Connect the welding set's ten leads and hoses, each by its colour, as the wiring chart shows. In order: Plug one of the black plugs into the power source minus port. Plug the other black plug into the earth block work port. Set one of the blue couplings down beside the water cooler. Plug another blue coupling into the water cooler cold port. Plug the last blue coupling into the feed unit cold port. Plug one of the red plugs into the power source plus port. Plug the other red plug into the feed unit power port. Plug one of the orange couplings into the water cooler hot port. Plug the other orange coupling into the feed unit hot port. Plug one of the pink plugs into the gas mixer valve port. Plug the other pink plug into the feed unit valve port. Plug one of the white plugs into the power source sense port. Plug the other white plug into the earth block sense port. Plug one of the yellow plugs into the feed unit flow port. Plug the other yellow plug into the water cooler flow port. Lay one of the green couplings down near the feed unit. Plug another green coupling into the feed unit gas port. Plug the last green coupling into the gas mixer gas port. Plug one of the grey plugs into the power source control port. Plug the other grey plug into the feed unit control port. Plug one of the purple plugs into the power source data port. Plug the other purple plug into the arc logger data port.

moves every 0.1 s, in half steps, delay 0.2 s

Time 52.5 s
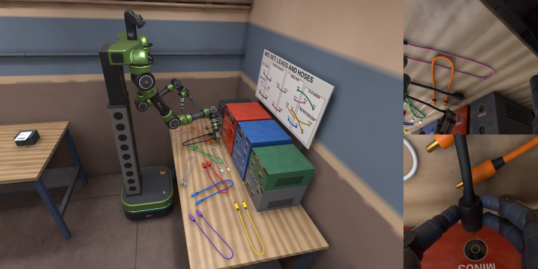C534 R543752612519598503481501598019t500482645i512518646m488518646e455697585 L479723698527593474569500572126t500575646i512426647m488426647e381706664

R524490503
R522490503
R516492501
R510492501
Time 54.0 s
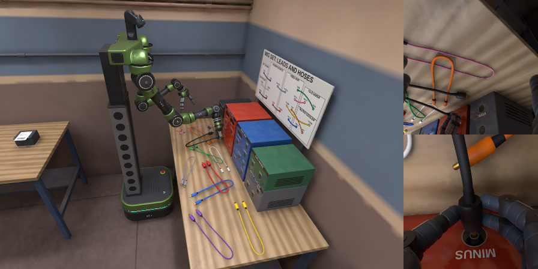C534 R549750613519598503481501598019t500482645i512518646m488518646e459694587 L479723698527593474569500572126t500575646i512426647m488426647e381706664

R506498500
R508498500
hold
R500498498500500500500
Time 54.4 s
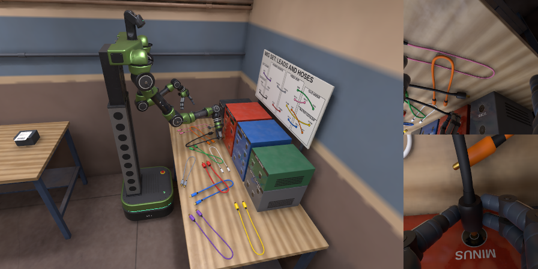C534 R549750613518598503481501598019t500482645i512518646m488518646e460693587 L479723698527593474569500572126t500575646i512426647m488426647e381706664

hold
hold
R500498500
hold
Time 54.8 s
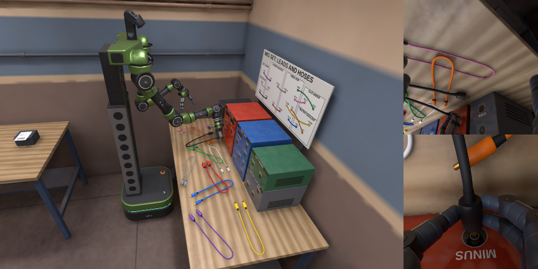C534 R549751613518598503481501598019t500482645i512518646m488518646e460694587 L480723698527593474569500572126t500575646i512426647m488426647e382706664

hold
hold
R500496500
R498494500
hold
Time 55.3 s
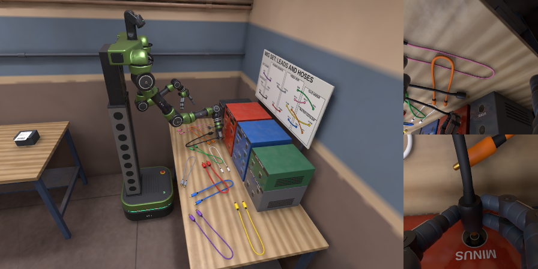C534 R549750613518598503481501598019t500482645i512518646m488518646e460694587 L479723698527593474569500572126t500575646i512426647m488426647e382706664

R498494500
hold
R500496500
R502496500
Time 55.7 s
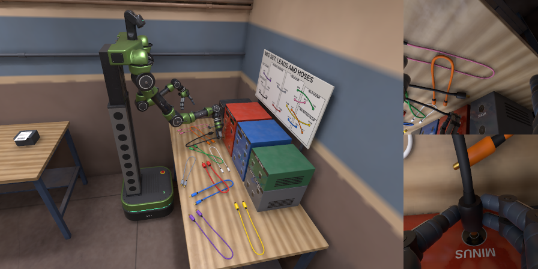C534 R549750613518598503481501598019t500482645i512518646m488518646e459694587 L480723698527593474569500572126t500575646i512426647m488426647e381706664

hold
R504498500
R504498500
R506498500
hold
